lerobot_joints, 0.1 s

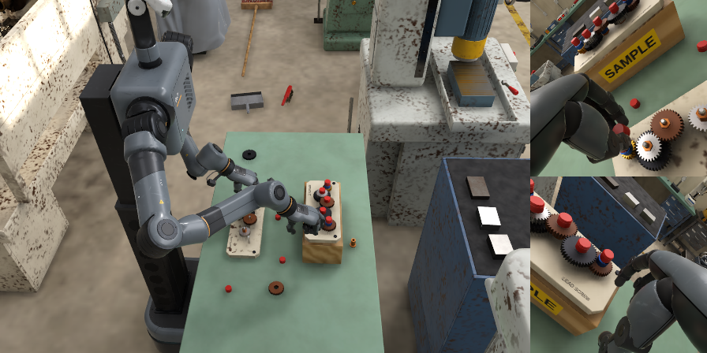R joints 19 68 -54 121 19 -52 65, 510 -221 163, 0 0 -100, 99 12 0, 43, tips 17 6 120, 27 87 121, 6 44 75, -13 40 67. L joints -18 13 -67 111 -47 -75 69, 300 -28 101, 5 1 -100, -100 -6 -5, 9, tips 16 -33 123, 25 -59 124, 6 -59 125, -13 -42 57. Torso joints 859. Base. Camera 528 -1193 1358, -10 71 -70, 99 9 -5
{"right_j1.pos": 18.6, "right_j2.pos": 68.4, "right_j3.pos": -53.8, "right_j4.pos": 120.9, "right_j5.pos": 19.2, "right_j6.pos": -52.1, "right_j7.pos": 64.6, "right_grip.pos": 44, "right_thumb_x.pos": 16.5, "right_thumb_y.pos": 6.1, "right_thumb_z.pos": 119.6, "right_index_x.pos": 27.3, "right_index_y.pos": 86.8, "right_index_z.pos": 121.1, "right_middle_x.pos": 5.6, "right_middle_y.pos": 43.8, "right_middle_z.pos": 74.8, "right_ring_x.pos": -13.1, "right_ring_y.pos": 40.3, "right_ring_z.pos": 66.5, "left_j1.pos": -18.5, "left_j2.pos": 13.2, "left_j3.pos": -66.8, "left_j4.pos": 111.0, "left_j5.pos": -47.5, "left_j6.pos": -75.4, "left_j7.pos": 68.8, "left_grip.pos": 10, "left_thumb_x.pos": 16.2, "left_thumb_y.pos": -33.4, "left_thumb_z.pos": 123.2, "left_index_x.pos": 24.6, "left_index_y.pos": -59.2, "left_index_z.pos": 124.1, "left_middle_x.pos": 5.6, "left_middle_y.pos": -59.0, "left_middle_z.pos": 124.7, "left_ring_x.pos": -13.5, "left_ring_y.pos": -42.2, "left_ring_z.pos": 56.9, "t1.pos": 858.6, "forward.pos": 0.0, "left.pos": 0.0, "turn_left.pos": 0.0}

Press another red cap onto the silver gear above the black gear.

{"right_j1.pos": 18.7, "right_j2.pos": 68.3, "right_j3.pos": -53.8, "right_j4.pos": 120.9, "right_j5.pos": 19.2, "right_j6.pos": -52.2, "right_j7.pos": 64.5, "right_grip.pos": 45, "right_thumb_x.pos": 16.1, "right_thumb_y.pos": 6.6, "right_thumb_z.pos": 119.8, "right_index_x.pos": 27.0, "right_index_y.pos": 86.4, "right_index_z.pos": 121.0, "right_middle_x.pos": 5.6, "right_middle_y.pos": 43.8, "right_middle_z.pos": 74.9, "right_ring_x.pos": -13.2, "right_ring_y.pos": 40.2, "right_ring_z.pos": 66.1, "left_j1.pos": -18.9, "left_j2.pos": 13.0, "left_j3.pos": -68.1, "left_j4.pos": 107.7, "left_j5.pos": -49.2, "left_j6.pos": -73.3, "left_j7.pos": 72.0, "left_grip.pos": 0, "left_thumb_x.pos": 21.8, "left_thumb_y.pos": -70.3, "left_thumb_z.pos": 105.2, "left_index_x.pos": 22.6, "left_index_y.pos": -39.7, "left_index_z.pos": 115.5, "left_middle_x.pos": 5.6, "left_middle_y.pos": -39.2, "left_middle_z.pos": 113.7, "left_ring_x.pos": -13.3, "left_ring_y.pos": -41.8, "left_ring_z.pos": 57.0, "t1.pos": 858.5, "forward.pos": 0.0, "left.pos": 0.0, "turn_left.pos": 0.0}
